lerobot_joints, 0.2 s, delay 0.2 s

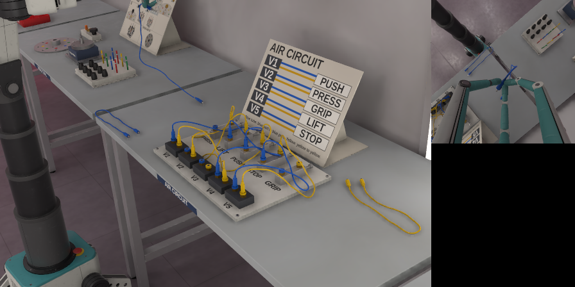R joints 90 24 -75 68 -80 105 -144, 557 -25 368, -20 18 -96, 96 21 -17, 5, tips 0 -11 198, 6 6 197, -3 7 197. Torso joints 519. Base. Camera -544 -1766 902, 54 69 -48, 76 -64 -7
{"j1.pos": 90.0, "j2.pos": 24.4, "j3.pos": -75.1, "j4.pos": 68.3, "j5.pos": -79.6, "j6.pos": 104.7, "j7.pos": -144.0, "grip.pos": 3, "thumb_x.pos": 0.0, "thumb_y.pos": -10.8, "thumb_z.pos": 198.2, "index_x.pos": 5.8, "index_y.pos": 5.8, "index_z.pos": 197.3, "middle_x.pos": -2.8, "middle_y.pos": 6.9, "middle_z.pos": 196.9, "t1.pos": 518.5, "forward.pos": 0.0, "left.pos": 0.0, "turn_left.pos": 0.0}

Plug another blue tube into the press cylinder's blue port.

{"j1.pos": 82.4, "j2.pos": 41.6, "j3.pos": -67.3, "j4.pos": 85.1, "j5.pos": -73.8, "j6.pos": 94.2, "j7.pos": -129.8, "grip.pos": 19, "thumb_x.pos": 0.0, "thumb_y.pos": 15.8, "thumb_z.pos": 186.7, "index_x.pos": -23.3, "index_y.pos": -13.2, "index_z.pos": 180.3, "middle_x.pos": 22.7, "middle_y.pos": -13.1, "middle_z.pos": 181.3, "t1.pos": 518.5, "forward.pos": 0.0, "left.pos": 0.0, "turn_left.pos": 0.0}
